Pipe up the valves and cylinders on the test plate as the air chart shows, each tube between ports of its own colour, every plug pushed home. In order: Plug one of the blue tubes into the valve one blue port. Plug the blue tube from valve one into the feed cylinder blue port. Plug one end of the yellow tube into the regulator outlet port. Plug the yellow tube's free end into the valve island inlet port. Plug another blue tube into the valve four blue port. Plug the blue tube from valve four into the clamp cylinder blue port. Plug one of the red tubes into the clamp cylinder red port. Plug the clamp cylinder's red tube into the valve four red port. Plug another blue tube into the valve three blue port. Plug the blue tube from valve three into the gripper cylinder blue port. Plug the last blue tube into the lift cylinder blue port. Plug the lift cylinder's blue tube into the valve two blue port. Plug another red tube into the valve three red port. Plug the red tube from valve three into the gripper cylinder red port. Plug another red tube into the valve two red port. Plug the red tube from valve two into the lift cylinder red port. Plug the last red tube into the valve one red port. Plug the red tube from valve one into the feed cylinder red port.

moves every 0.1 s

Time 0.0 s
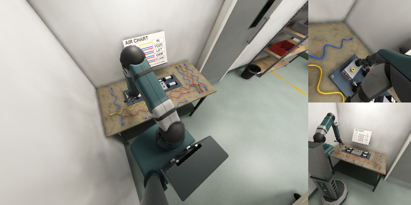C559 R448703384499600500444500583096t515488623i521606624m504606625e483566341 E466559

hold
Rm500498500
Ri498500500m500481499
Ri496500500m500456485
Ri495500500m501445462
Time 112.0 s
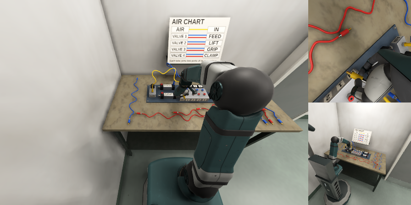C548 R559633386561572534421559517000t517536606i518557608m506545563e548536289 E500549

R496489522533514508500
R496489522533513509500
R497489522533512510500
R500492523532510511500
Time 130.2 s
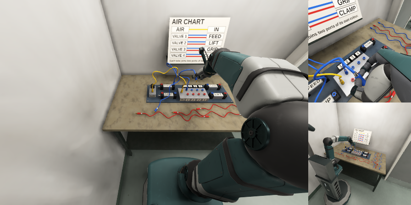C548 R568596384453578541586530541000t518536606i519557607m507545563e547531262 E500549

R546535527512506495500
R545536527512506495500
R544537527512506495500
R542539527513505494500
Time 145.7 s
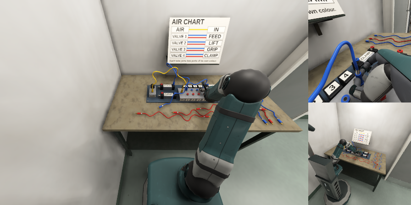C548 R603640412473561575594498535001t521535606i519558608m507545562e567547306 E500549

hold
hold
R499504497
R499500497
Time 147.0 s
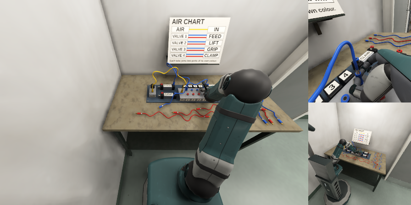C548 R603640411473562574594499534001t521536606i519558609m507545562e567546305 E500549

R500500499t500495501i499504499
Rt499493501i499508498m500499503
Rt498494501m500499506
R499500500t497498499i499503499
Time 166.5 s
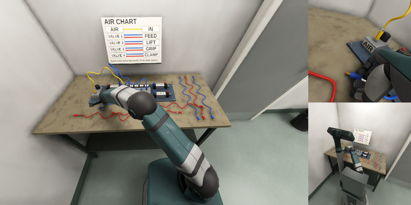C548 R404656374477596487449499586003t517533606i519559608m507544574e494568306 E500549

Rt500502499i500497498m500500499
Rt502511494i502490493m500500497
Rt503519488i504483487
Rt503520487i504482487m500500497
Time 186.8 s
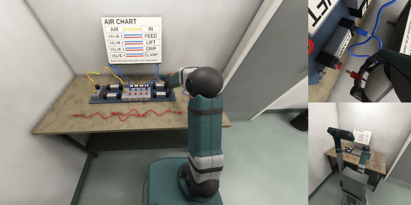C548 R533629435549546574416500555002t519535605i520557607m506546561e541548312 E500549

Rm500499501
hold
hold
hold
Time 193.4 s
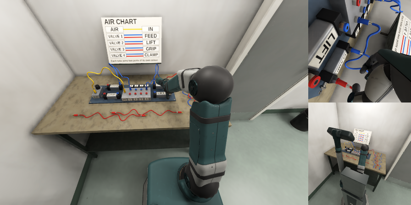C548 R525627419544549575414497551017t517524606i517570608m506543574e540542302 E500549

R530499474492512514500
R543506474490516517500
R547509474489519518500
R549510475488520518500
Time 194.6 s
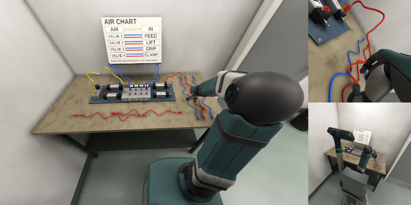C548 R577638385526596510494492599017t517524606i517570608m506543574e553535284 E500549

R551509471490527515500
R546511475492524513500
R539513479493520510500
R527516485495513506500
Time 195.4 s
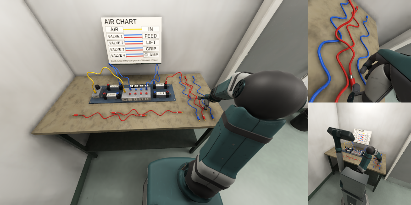C548 R598648372503599490535509593017t517524606i517570608m506543574e560537288 E500549

R501499499
R501501500
R502507500499499499500
R504514499499498499500
R505517499499498498500
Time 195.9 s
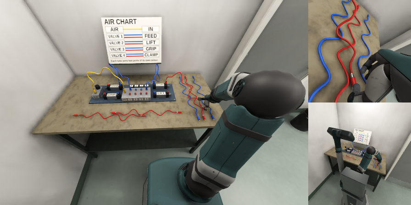C548 R599650372504599489533509594017t517524606i517570608m506543574e561537289 E500549

R504517499
R503514499499499499500
R501511499
R501506500
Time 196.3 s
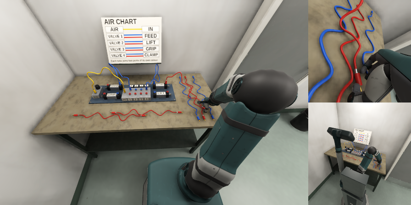C548 R600656371506599488532510594017t517524606i517569608m506543574e563539293 E500549

R500503500500500500500
hold
R500503499
Rt501505500i501496500
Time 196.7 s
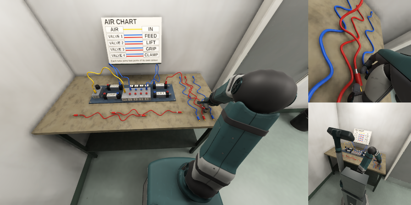C548 R600656372506599489532509594017t517524606i517569607m506543574e563539293 E500549

hold
Ri501495500
Ri500495500
Rt500502500
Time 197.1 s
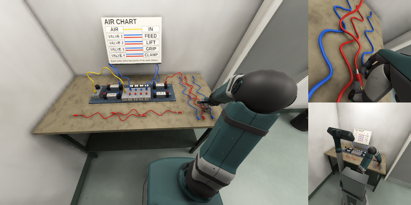C548 R601656372506599489532508594011t518529607i517567608m506543574e563539293 E500549

Ri501495500
Rt500497500i501495500
Ri501495500
Ri501494500
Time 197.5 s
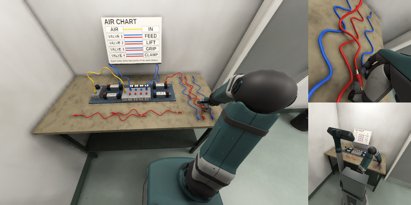C548 R601656372506599489532508594011t518527606i518564609m506543574e563539293 E500549

hold
Ri500496499
Rt500509497i501491495m500500499
Rt500505500i501494499m500500501
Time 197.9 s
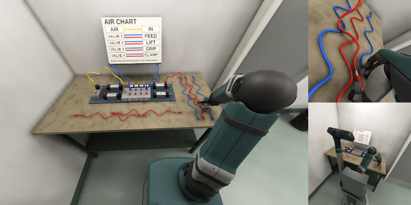C548 R601656372506599489532508594006t518530606i518559607m506543573e563539293 E500549

Rt500503500i500498500
Rt500506497i501493497m500500499
Rt502516492i503485491m500500497
Rt503521488i505480487
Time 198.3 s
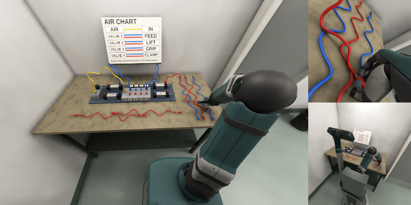C548 R601656372506599489532508594002t518533605i519557606m507543573e563539293 E500549

Rt503521488i505480487m500500497
Ri504480487m500500497
Rt502522486m500500497
Ri505479487m500500497
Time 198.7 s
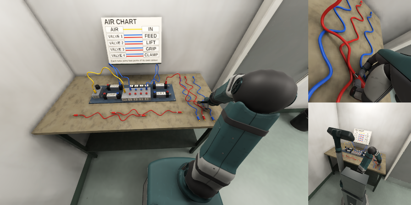C548 R601656372506599489532508594001t519533607i519556607m507543569e563539293 E500549

Rt502522485m500500497
R499503498
R499496498t502523484i505478485m500500497
R499489498
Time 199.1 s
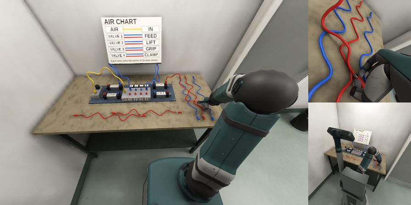C548 R600655371506599488532509594001t519533607i519556608m507543565e563539292 E500549

R500480499
R500475500t502524483i505478483m500501498
R500477501
R500483500
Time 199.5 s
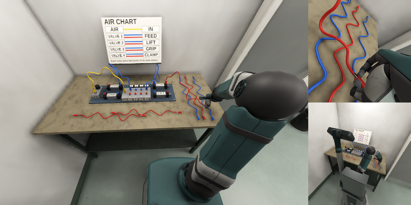C548 R600646371506599488532509594002t518533608i519556608m507544563e560537288 E500549

R500491500
hold
hold
hold
R500499500
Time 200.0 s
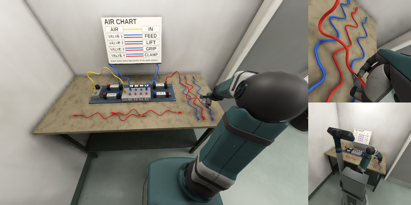C548 R600644371506599488532510594002t518533608i519556608m507544563e560536286 E500549

hold
R495500498500499500500
R487502494500498500500
R479502490500497500500
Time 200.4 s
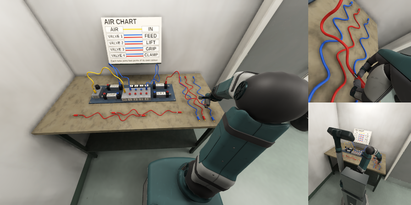C548 R598645370506599488531510595002t518533608i519556608m507544563e559536285 E500549

R475503488500496500500
R473503487500495500500
R473504487500495500500
R472503487500495500500
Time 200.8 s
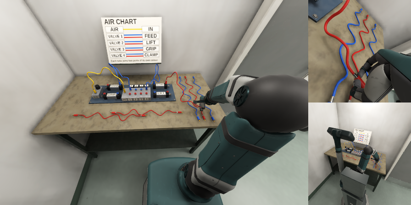C548 R588646365507599489525509597002t518533608i519556608m507544563e555534280 E500549

R472503488499495500500
R472503488499494501500
R472503487499494500500
R471503487500494500500
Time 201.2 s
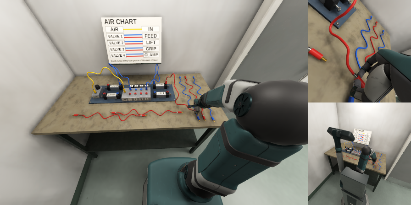C548 R577647360508599489517510598002t518533608i519556608m507544563e552533274 E500549

R472503488500494500500
R474505489500494501500
R477508490500495501500
R482512493500496501500
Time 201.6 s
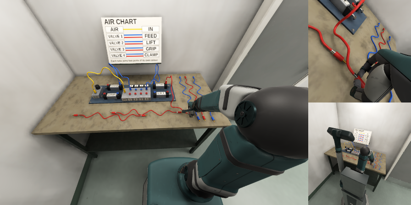C548 R567649355509599490509509599002t518533608i519556608m507544563e549532270 E500549

R488514496499497500500
R493514498
R496514499
R498510500
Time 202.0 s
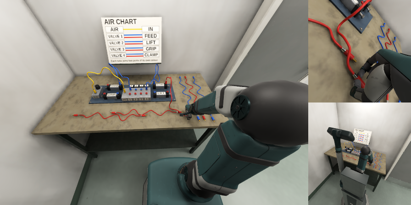C548 R564656353509599489506510599002t518533608i519556608m507544563e550532274 E500549

R499505500500500500500
hold
hold
hold
Rt501513493i502488493
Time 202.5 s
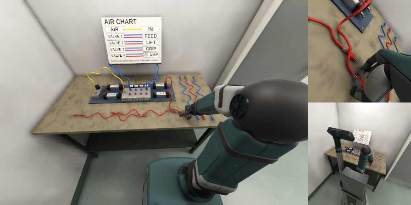C548 R563656353509599490506510599001t518534607i519556608m507544563e550533275 E500549

Rt501500500i500499500
Rt500498500i499502500
Rt500495501i499504500
Rt499490499i498512499m500499503
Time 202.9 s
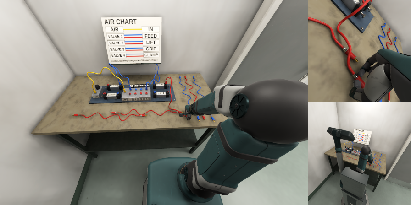C548 R563656353509599489506510599005t519531608i519558609m507544563e550533275 E500549

Rt498490499i498513499m500500506
Rt499495499i498512499m500499508
Rt500501500i499507499
R501495500t500503500i500501500m500500505
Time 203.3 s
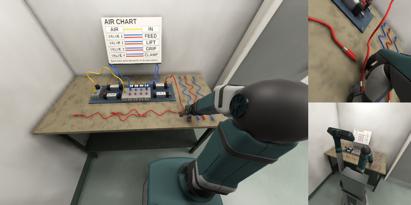C548 R564656353509599489506510599019t517523607i517572607m507543571e550533275 E500549

R500487500i500497500
R500479500i501496501m500500503
R499474499i500497500
R500474499500500500500i500498500
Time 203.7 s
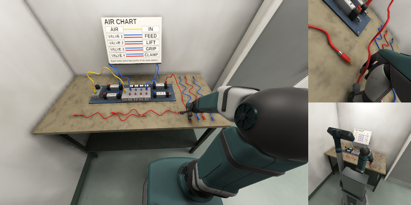C548 R563649353509599490506510599015t517526607i517569608m507543574e549532268 E500549

R500478499t500501500
R500485500
hold
R500498500
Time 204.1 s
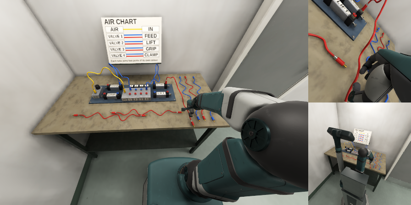C548 R563642353509599490506510599014t517527607i517568608m507543574e547531262 E500549

R500500500
hold
hold
hold
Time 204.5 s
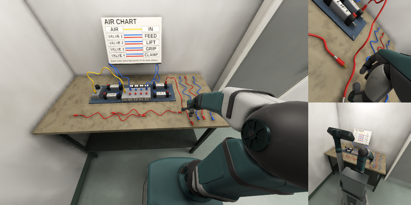C548 R563642353509599490506510599014t517527607i517568608m507543574e547531262 E500549

hold
hold
hold
hold
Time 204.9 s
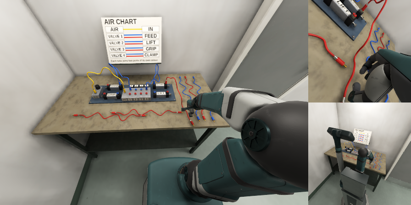C548 R563642353509599490506510599014t517527607i517568608m507543574e547531262 E500549

hold
R500496500494493497500
R499493499488485495500
R499495499483479493500
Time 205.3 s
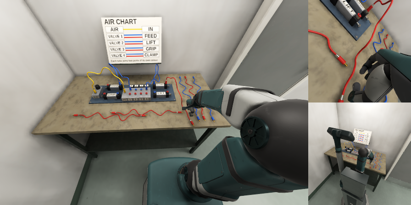C548 R563641353514598483497518598014t517527607i517568608m507543574e548531264 E500549

R500500498480475494500
R500504497479472495500
R500505497479471496500
R500505496479471498500
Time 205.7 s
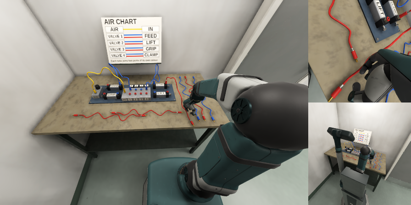C548 R564641351532588465464545582014t517527607i517568608m507543574e549533274 E500549

R501504496480471500500
R501504496480471502500
R501504495480471503500
R501503495480471505500
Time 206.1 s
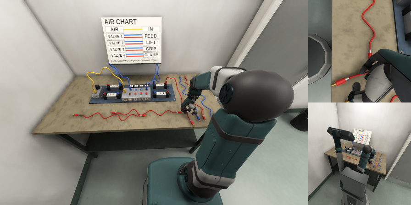C548 R565642348547578458436563545014t517527607i517568608m507543574e551536287 E500549

R501502495481471507500
R502501495481472509500
R502501495481472511500
R501500495482473513500
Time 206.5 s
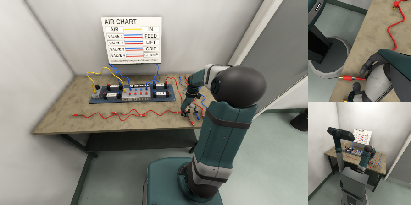C548 R566643347554573458421561504014t517527607i517568608m507543574e552540298 E500549

R500500495482474514500
R500499495482475516500
R500500496482475518500
R500501496482476520500
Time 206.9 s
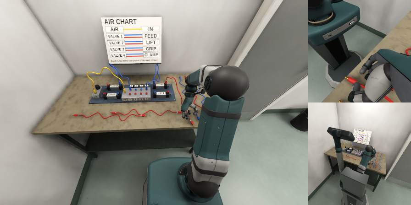C548 R567643344553575460418534455014t517527607i517568608m507543574e553546308 E500549

R500504496483479521500
R501511496487485517500
R501516496491491511500
R501512497496496505500
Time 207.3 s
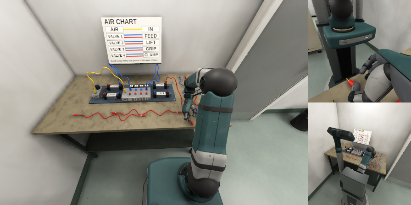C548 R567646343544579458426506434014t517527607i517568608m507543574e554552316 E500549

hold
R500501499500500500500
hold
R500501500
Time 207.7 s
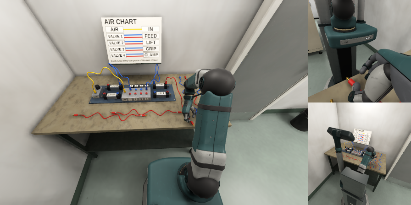C548 R567648342543579457427502432014t517527607i517568608m507543574e554553317 E500549

R502507498
R504514495500501501500
R505518494
R504517495500501501500
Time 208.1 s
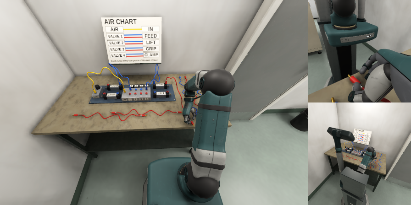C548 R568652341542579456426502433014t517527607i517568608m507543574e556554319 E500549

R502514496
R501510498
R501505499
hold
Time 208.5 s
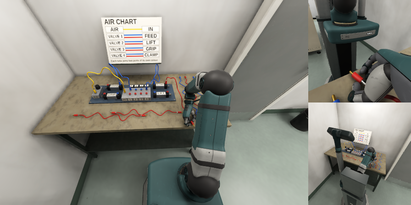C548 R569657340541579455426501433014t517527606i517567607m507543574e556556320 E500549

Ri500500501
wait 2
Rt500504500i500496501
hold
Rt500504500i500496501
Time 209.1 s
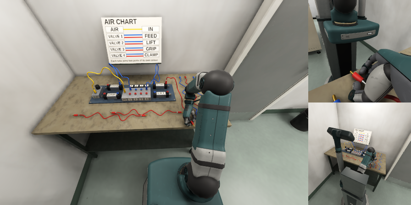C548 R569657340541580456426501433009t518529606i518565607m507543574e557556320 E500549

Ri500496501
Rt500502500i501496501
Rt500502500i501496500
Rt499503500i500495500
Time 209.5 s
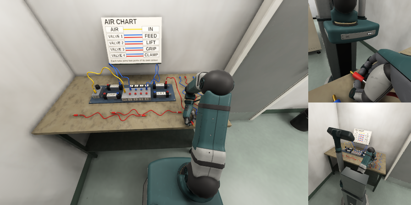C548 R569657340541580456426501433005t518532606i519561608m507543574e557556320 E500549

Rt500502498i500497498m500500499
Rt501511494i502490494m500500497
Rt502519489i504484489
Rt502520489i504483489m500500497
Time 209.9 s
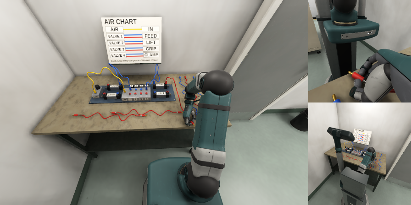C548 R569657339541580456426501433002t519534605i519558606m507544572e557556320 E500549

Rt502521489i504481489m500500497
Rm500500497
Rm500500497
Ri504481487m500500497
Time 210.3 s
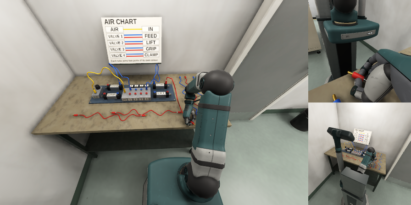C548 R569657340541580456426501433000t518536605i518558607m507544569e557556320 E500549

hold
R499501500m500500497
R499494500
R500486500m500500497
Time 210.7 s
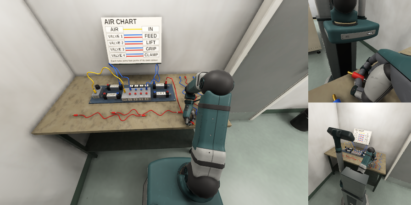C548 R569656340541580456426501433000t518536605i519558607m507544565e556555320 E500549

R500479500t502517490i504482488m500501498
R500476500t502514493i503485491m500501498
R499478500t501509496i502489494m500501498
R499483500t501507497i502491495m500501498
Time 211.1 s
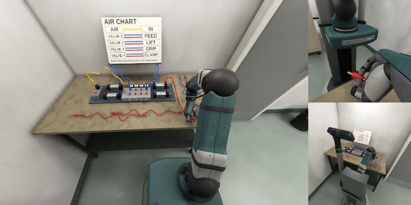C548 R569647340541580456426501433001t518536605i518558607m507545563e556551315 E500549

R500490500m500501499
hold
hold
hold
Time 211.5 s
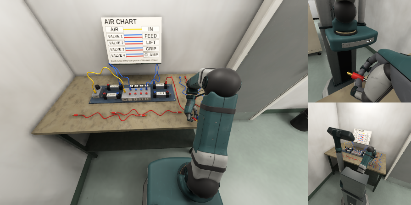C548 R569645340541580456426501433002t518535605i519558607m507546561e556550314 E500549

hold
R495492504503500497500
R491485507506500495500
R492486505m500499501
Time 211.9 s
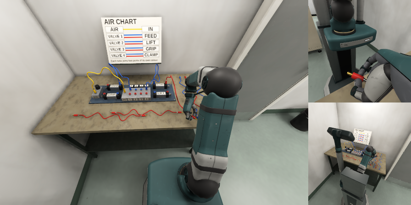C548 R566641342545580460426508433002t518535605i519558607m507546562e554549312 E500549

R497495501502500499500
hold
hold
hold
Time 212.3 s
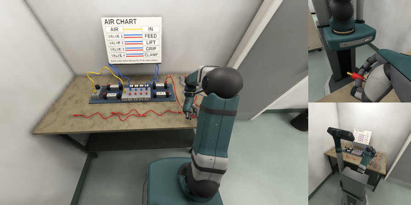C548 R566640342545580460426509433001t518535605i519558607m507545562e553548311 E500549

hold
hold
R492495506506500496500
R481491513513500493500
R468490521522500490500
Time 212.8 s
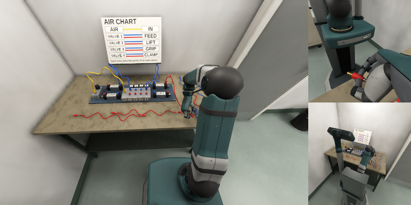C548 R563639344549581467427518434001t518535605i519558607m507545562e551545308 E500549

R460492527528502489500t502510496i502489493
R456493531532505491500t502512494i502487491
R454493533534507495500t502514493i502485490
R455493533534508499500t503517491i502483488
